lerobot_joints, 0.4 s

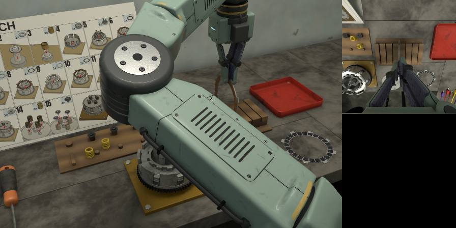R joints -27 109 78 89 71 101 -56, 718 -185 150, 0 -1 -100, -16 -99 1, 1. Torso joints 571. Base. Camera 167 286 538, 71 -41 -57, -51 -86 -3
{"j1.pos": -27.0, "j2.pos": 108.8, "j3.pos": 78.1, "j4.pos": 88.9, "j5.pos": 71.0, "j6.pos": 101.0, "j7.pos": -56.5, "grip.pos": 1, "t1.pos": 571.4, "forward.pos": 0.0, "left.pos": 0.0, "turn_left.pos": 0.0}

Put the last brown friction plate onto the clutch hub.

{"j1.pos": -33.0, "j2.pos": 109.2, "j3.pos": 72.5, "j4.pos": 89.9, "j5.pos": 67.7, "j6.pos": 100.7, "j7.pos": -55.8, "grip.pos": 0, "t1.pos": 571.3, "forward.pos": -0.1, "left.pos": 0.0, "turn_left.pos": 0.0}
